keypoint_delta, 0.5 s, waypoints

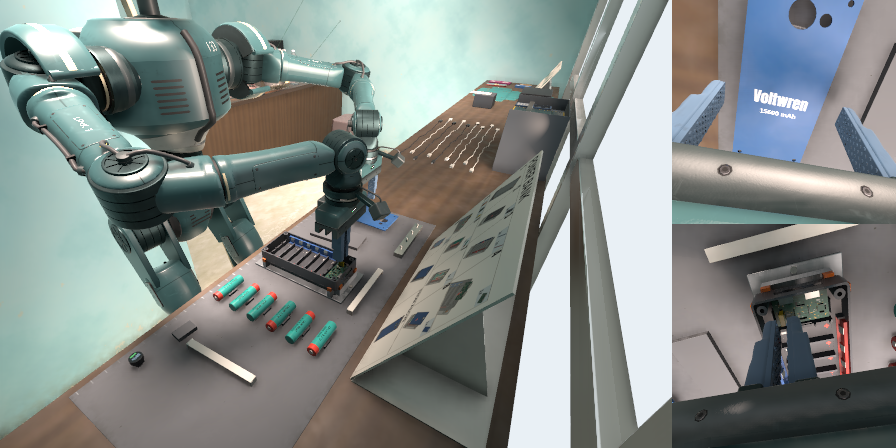R 15 397 507, 0 100 0, -52 0 -85, 8. L 75 419 753, 0 100 0, -55 0 -83, 100. Base. Camera 462, 1 54 84, 100 -2 0

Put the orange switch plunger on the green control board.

R471494420514499511488499490 L501500500498500501500500499 B499500500
